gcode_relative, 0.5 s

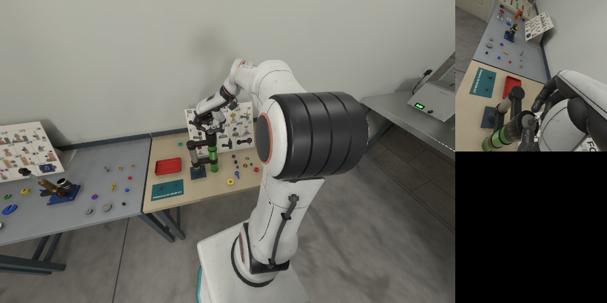R 552 -11 1056, 0 0 -100, 55 84 0, 19, tips 24 38 155, 24 95 157, 9 61 105, -14 57 94, -30 55 84. Base. Head -23 48. Camera 14 125 1521, 62 -26 -74, -39 -92 0

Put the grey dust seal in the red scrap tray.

G91 G1 X0.0 Y-0.1 Z-1.6 A0.0 B0.0 C0.0 S12.3
M100 (thumb) 0.0 4.9 0.0
M100 (index) 0.9 -4.5 0.0
